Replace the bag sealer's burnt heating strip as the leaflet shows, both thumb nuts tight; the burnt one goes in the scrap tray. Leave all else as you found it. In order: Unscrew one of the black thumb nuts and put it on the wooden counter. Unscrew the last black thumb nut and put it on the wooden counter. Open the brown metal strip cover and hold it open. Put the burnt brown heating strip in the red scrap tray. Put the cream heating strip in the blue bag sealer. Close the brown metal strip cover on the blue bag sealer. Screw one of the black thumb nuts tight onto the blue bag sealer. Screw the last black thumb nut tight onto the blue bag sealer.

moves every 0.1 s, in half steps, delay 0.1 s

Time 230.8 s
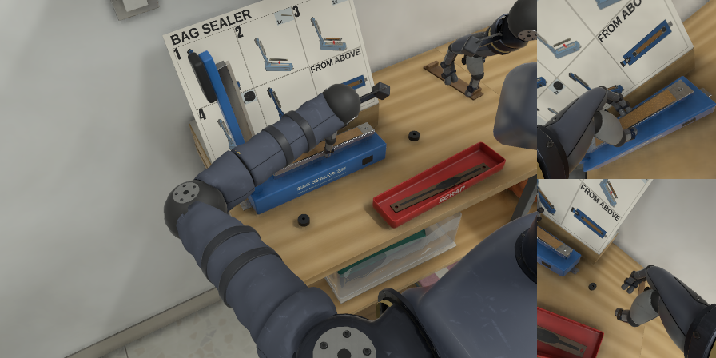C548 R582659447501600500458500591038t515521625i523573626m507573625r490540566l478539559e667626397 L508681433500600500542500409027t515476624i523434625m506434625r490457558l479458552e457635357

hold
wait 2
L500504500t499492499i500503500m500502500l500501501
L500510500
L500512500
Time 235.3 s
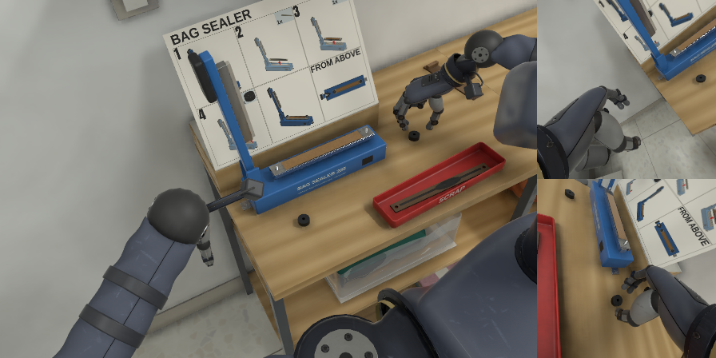C548 R565690453500600500403500524038t515521625i523573626m507573625r490540566l478539559e655637406 L449656356500600500541500409067t515494624i524412625m507412625r490460566l479461560e430625260

L455500475500500500500
L477498489i500499500
L490498497
hold
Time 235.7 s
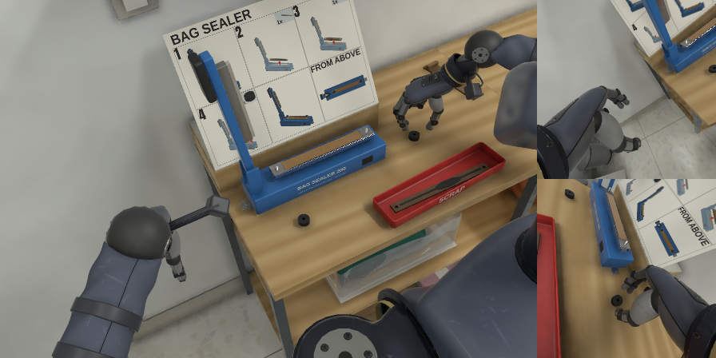C548 R565690453500600500403500524038t515521625i523573626m507573625r490540566l478539559e655637406 L443656353500600500541500409069t515495624i524411625m507411625r490460566l479461560e433625254

hold
R498512501i500499500
R494524502t500503500i500498500m500499500
R494530502t500502500
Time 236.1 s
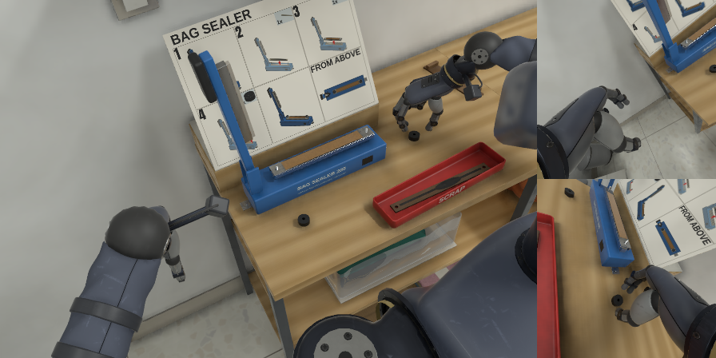C548 R564692453500600500403500524037t515521625i523572626m507573625r490540566l478539559e654638406 L443656353500600500541500409069t515495624i524411625m507411625r490460566l479461560e433625254

R498528501
R500522500t500501500i500499500m500498500
R500516500500500500500
R500510500
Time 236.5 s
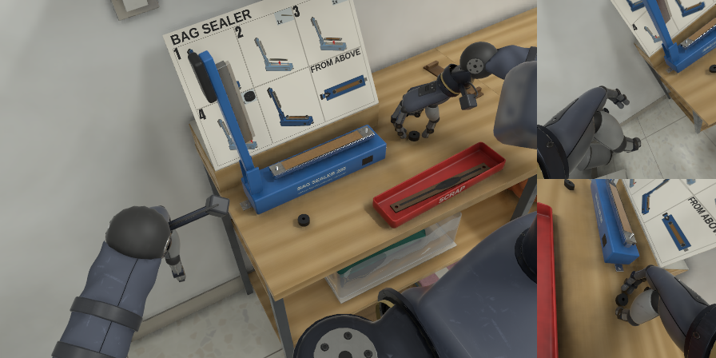C548 R564697453500600500403500524034t515523625i523571626m507571625r490540566l478539559e654640406 L443656353500600500541500409069t515495624i524411625m507411625r490460566l479461560e433625254

R500504500
hold
Rt500505500i500495500m500496500
Rt500506500i500494500m500495500
Ri500494500m500495500
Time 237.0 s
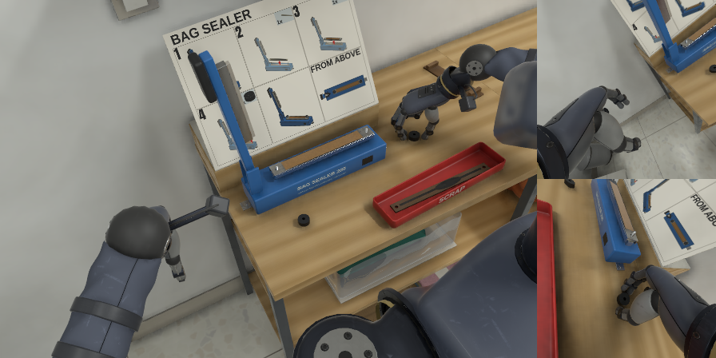C548 R564698453500600500403500524031t515524625i523570626m507570625r490540566l478539559e654640406 L443656353500600500541500409069t515495624i524411625m507411625r490460566l479461560e433625254

Rt500505500i500495500m500495500
Rt500504499i500497499m500498499
Rt500508497i500496498m499497498r500500498l501500498
Rt501512496i499495498m499496498r500500497
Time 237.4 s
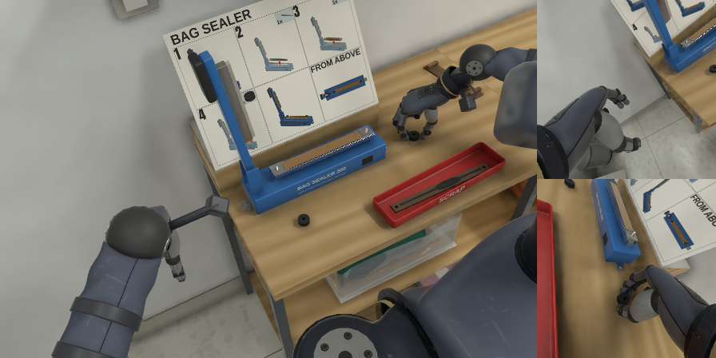C548 R564698453500600500403500524021t515528625i524564626m507565626r490540566l478539559e654640406 L443656353500600500541500409069t515495624i524411625m507411625r490460566l479461560e433625254

Rl501501497
Rr500500497
Ri499494499m500496499r500500497l501500498
Rt501507498m500497499l500500498
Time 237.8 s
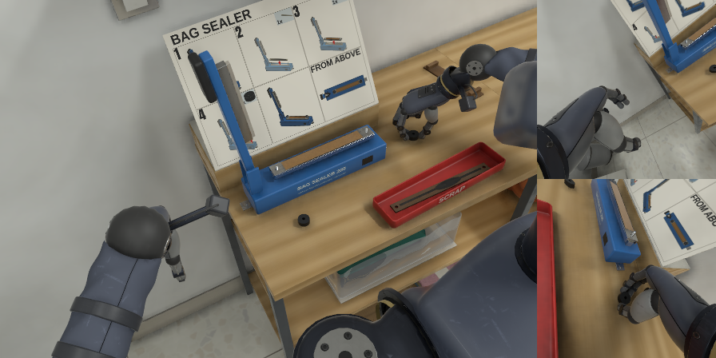C548 R564698453500600500403500524018t515531624i523565625m506563625r490540562l479540556e654640406 L443656353500600500541500409069t515495624i524411625m507411625r490460566l479461560e433625254

R500496500t501504500i500495499m500499500r500500497l500500498
R500482500l500500498
R499462498t501504499m500501500r500501498l500501498
R501436497i499496499e503470503
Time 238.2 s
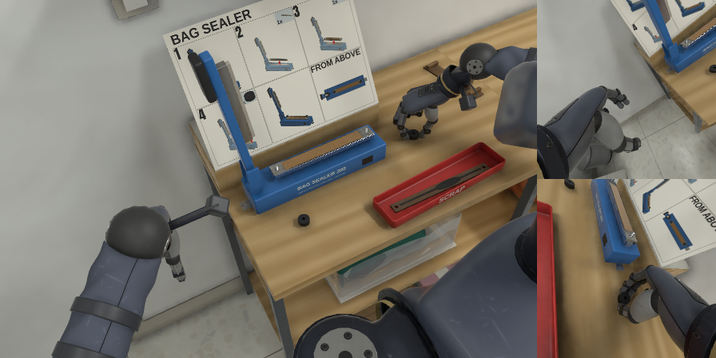C548 R564695453500600500403500524019t515530624i524564626m506563625r490540559l479540553e654639406 L443656353500600500541500409069t515495624i524411625m507411625r490460566l479461560e433625254

R499414498t501504499r500502499l500501500
R492402496500494500500i499497499r500501500l500500501
R483408493500486500500
R472436493498478501500t501504499r500500501
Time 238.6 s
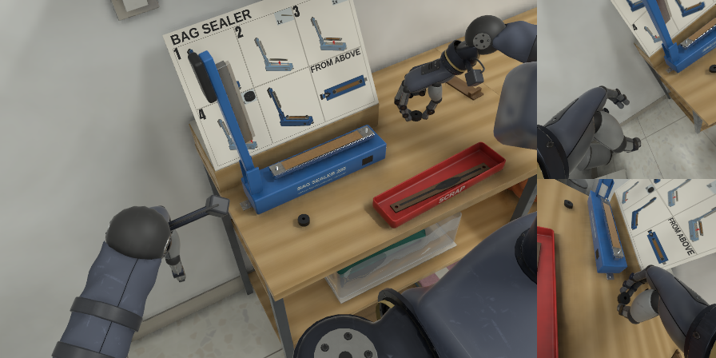C548 R563679453500600501402500522020t515530624i524564626m506564625r490542558l478541553e654634407 L443656353500600500541500409069t515495624i524411625m507411625r490460566l479461560e433625254

R461466492498470501500
R456486490500466500500
R457496485500466500500
R459498485499468498500t501503499l501499501
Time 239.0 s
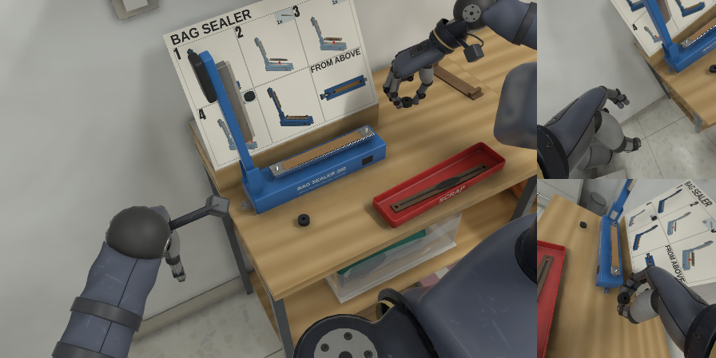C548 R556669451500600500400500501020t515530624i524564625m506565625r490541559l478541554e646632412 L443656353500600500541500409069t515495624i524411625m507411625r490460566l479461560e433625254

R459496487500468500500
R457496487500466500500
R457498487500466500500e446498517
R456498488500468500500e444494515 Le500504500
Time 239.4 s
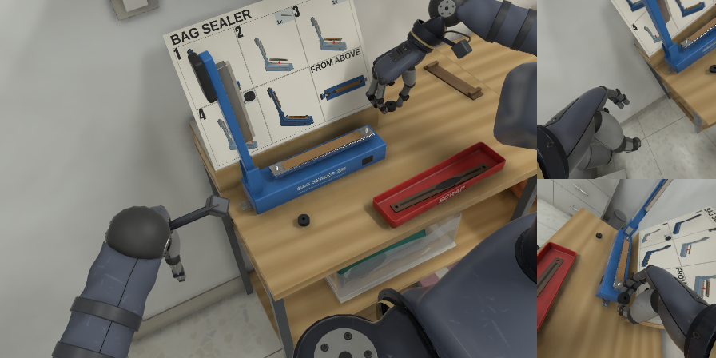C548 R545669447500600500404500473020t515529624i524564625m506565625r490541560l479540554e632633417 L443655353500600500541500409069t515495624i524411625m507411625r490460566l479461560e433624254

R458498489500468500500e443496514
R464500489500472500500
R471500491500478500500
R483508493500486500500
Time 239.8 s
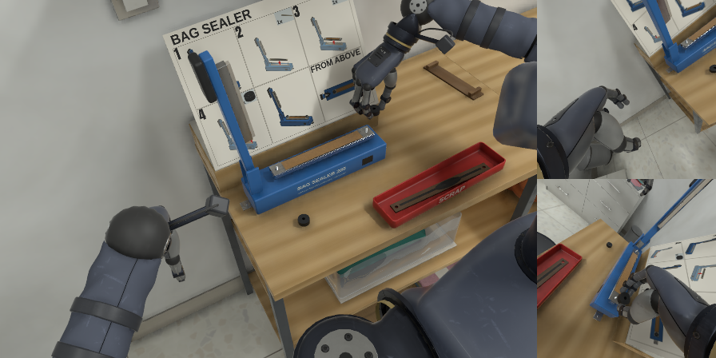C548 R537669445500600500412500452020t515529624i524564625m506564625r490541560l479540554e621632419 L443656353500600500541500409070t515495624i524411625m507411625r490460566l479461560e433625254

R493510498
R498510501500498500500
R498506501
R500504500
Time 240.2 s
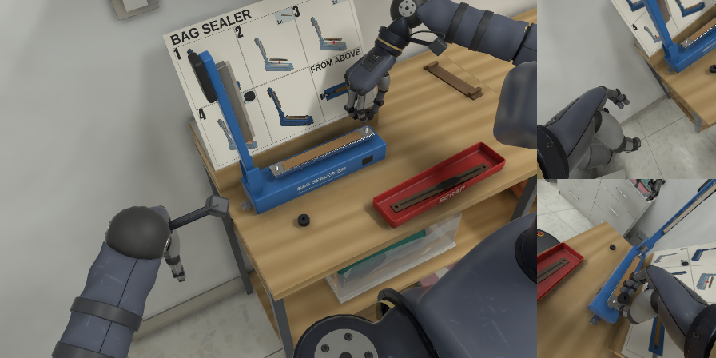C548 R535670445500600500415500448020t515529624i524564625m506564625r490541560l479540554e620633420 L443656353500600500541500409070t515495624i524411625m507411625r490460566l479461560e433625254

hold
hold
hold
R500510500
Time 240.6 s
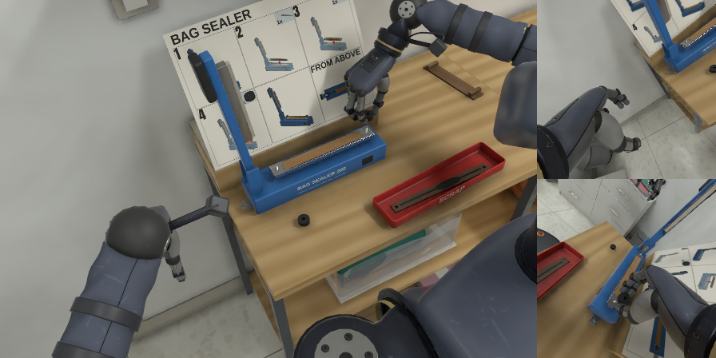C548 R535671445500600500415500448020t515529624i524564625m506564625r490541560l479540554e620634420 L443656353500600500541500409070t515495624i524411625m507411625r490460566l479461560e433625254

R500520500
R500524500
R500522500
R499516498
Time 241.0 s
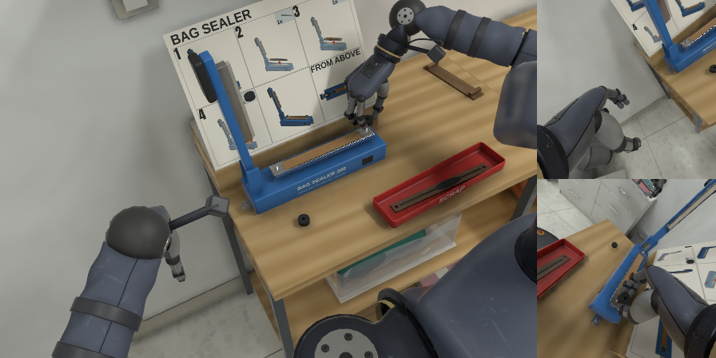C548 R535675445500600500415500448020t515529624i524564625m506564625r490541560l479540554e620636419 L443656353500600500541500409070t515495624i524411625m507411625r490460566l479461560e433625254

R497510499
R500506500
R500504500
R500502500
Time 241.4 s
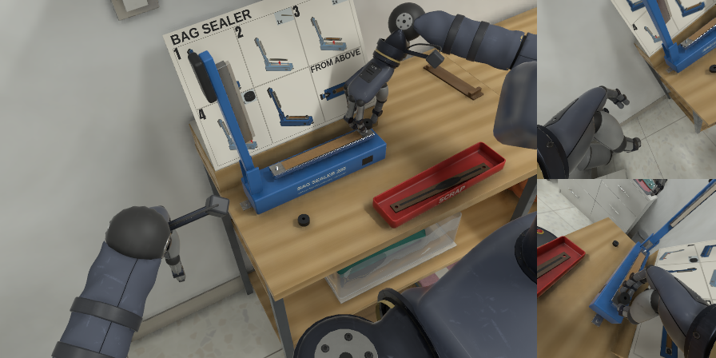C548 R535677445500600500415500448020t515529624i524564625m506564625r490541560l479540554e620637419 L443656353500600500541500409070t515495624i524411625m507411625r490460566l479461560e433625254

hold
hold
R500504500t502506499i499496499m501498500
R500508500t502507499r500501499l500501499
R500510500i499495499r500501498l500501498
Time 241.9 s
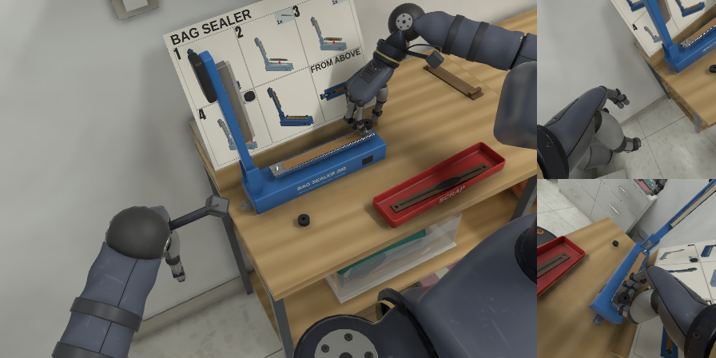C548 R534678445500600500415500448020t515530624i524564625m506564625r490541560l479540554e620637419 L443656353500600500541500409070t515495624i524411625m507411625r490460566l479461560e433625254

R500508500500504500500m500497499
R500504500500526500500r499501498l500501498
R502502499500552500500t501508498r499501498e549492494
R502502499500572500500i499495498
